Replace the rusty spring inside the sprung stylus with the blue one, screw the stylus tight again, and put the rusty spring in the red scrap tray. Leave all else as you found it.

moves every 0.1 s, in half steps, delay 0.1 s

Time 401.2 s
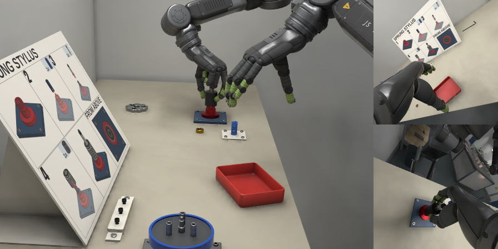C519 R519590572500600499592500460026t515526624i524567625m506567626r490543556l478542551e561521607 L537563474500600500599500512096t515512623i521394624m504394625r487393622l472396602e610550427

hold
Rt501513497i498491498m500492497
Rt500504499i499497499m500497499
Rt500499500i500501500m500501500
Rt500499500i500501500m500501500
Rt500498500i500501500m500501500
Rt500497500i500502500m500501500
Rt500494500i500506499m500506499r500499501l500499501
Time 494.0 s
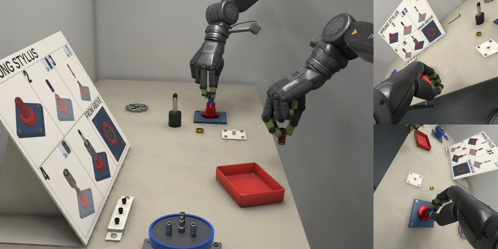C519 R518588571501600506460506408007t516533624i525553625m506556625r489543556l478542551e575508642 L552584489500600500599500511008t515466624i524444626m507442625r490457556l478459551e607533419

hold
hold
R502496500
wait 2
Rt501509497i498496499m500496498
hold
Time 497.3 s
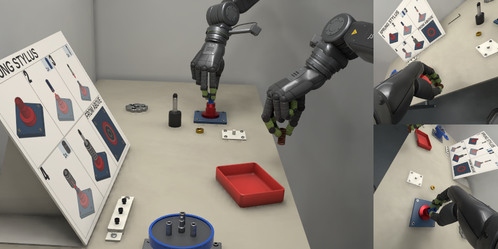C519 R518589571500600506460506408007t516533624i524554626m507556625r489543556l478542551e575507642 L552584489500600500599500511008t516466624i524444626m507442625r490457556l478458551e607533419

R502502500 Lt500495499i499503499m500503499r500501501l501501501
R502502500 Lr500501502
R502502502 Lt500494498l501501502
hold
R502502500
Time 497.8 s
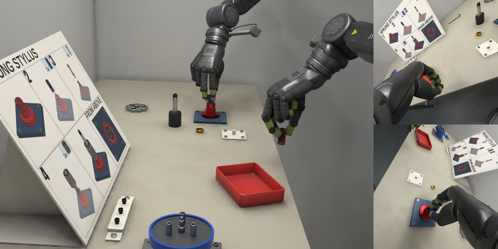C519 R518590571500600506460506408007t516533624i524554626m507556625r489543556l478542551e575508642 L552584489500600500599500511009t515466625i524444626m507442625r490458558l478459552e607533419

R502502500
R502504502
R502502502
R502502500
R502502500
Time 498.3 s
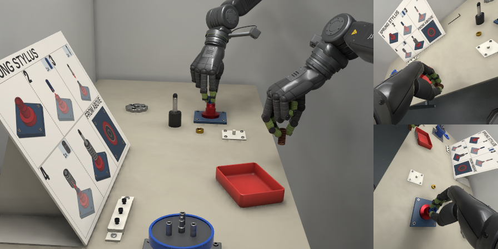C519 R518591571501600506460506408007t516533624i524554626m507556625r489543556l478542551e575509642 L552584489500600500599500511009t515466624i524444626m507442625r490458558l478459553e607533419

hold
hold
hold
Rt500504499i499497499m500498499
Rt500499500i500499500m500499500
Ri500501500m500501500
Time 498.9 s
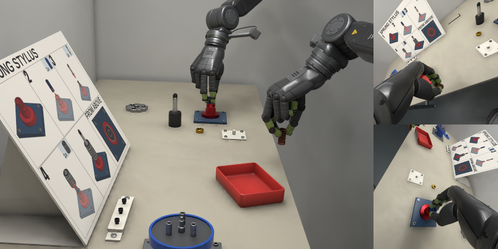C519 R518592571500600506460506408007t516533624i524554626m507556625r489543556l478542551e575509642 L552584489500600500599500511009t515466624i524444626m507442625r490458558l478459553e607533419

Rt500499500i500502500m500502500
Rt500499500i500503500m500503500
Rt500498500i500503500m500503500
Rt500492500i501515500m500511500r500499502l500499503
Rt500489500i499516499m500513500r500498506
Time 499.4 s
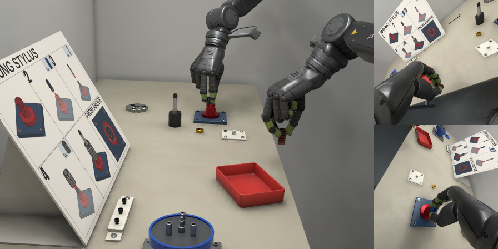C519 R518592571501600506460506409014t515530624i524558626m507559625r489543556l478542551e575509642 L552584489500600500599500511009t515466624i524444626m507442625r490458558l478459553e607533419

Rt500492500i499512499r500499505l501498506
Rt500498500l500499504
Rr500500502l500500503
Rr500500502l500500502
hold
Rr500500502
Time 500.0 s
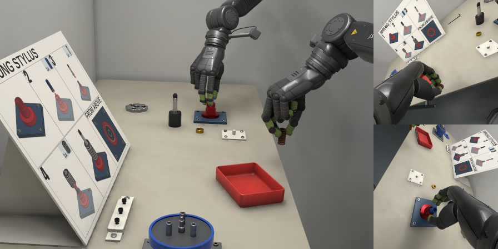C519 R518592571501600506460506408034t516522624i523572625m507572625r490541563l478540558e575509642 L552584489500600500599500511009t515466624i524444626m507442625r490458558l478459553e607533419

Rr500500502l501500501
hold
Rr500499501l501500501
R504496500498500500500
R504490500492500500500r500499501
R504480502488500502500
R502468502490500502500
R500458502e508484510
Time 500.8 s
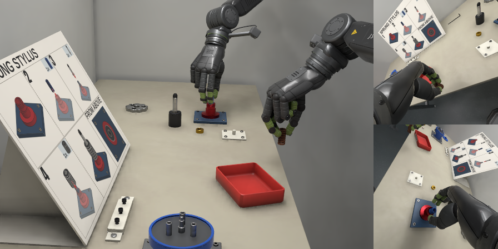C519 R518591571501600503460503408034t516522624i523572625m507572625r490540566l479539559e577510643 L552584489500600500599500511009t515466624i524444626m507442625r490458558l478459553e607533419

R498444498e504472504 Le500494498
R494434494e500468500
R481440483e488476486
R463458475e475488469
R449476466
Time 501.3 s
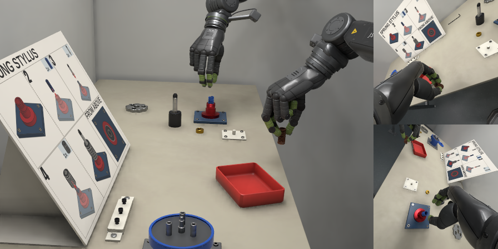C519 R517579571500600500460500408034t516522624i523572625m507572625r490540566l479539559e577505644 L551584489500600500599500511009t515466624i524444626m507442625r490458558l478459553e606532419

R443488462
R443498460
R441500460
R443506462
R445514464 L502498500i500502499m499504498
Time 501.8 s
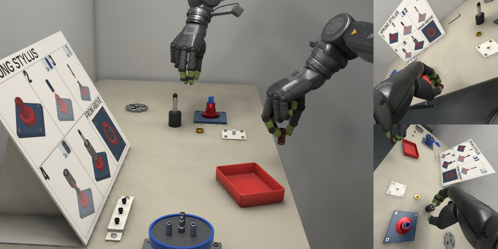C519 R503576562500600500460500408034t516522624i523572625m507572625r490540566l479539559e569507632 L551584489500600500599500511009t515466624i524444626m507442625r490458558l478459553e606533419

R459534473e474528441
R475550481
R488556492
R498550498
R502536500
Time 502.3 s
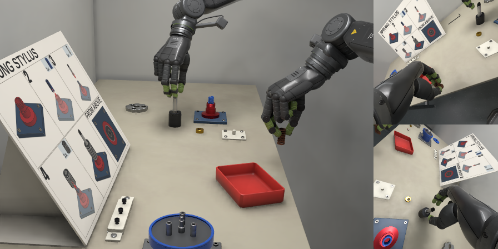C519 R494584556501600500460500408034t516522624i523572625m507572625r490540566l479540559e564514620 L551584489500600500599500511008t515466624i524444625m506442625r490458558l478459553e606532419

R502524502 Lt500494498
hold
Lt499493498
R502498500 Li499503499
Ll500500499
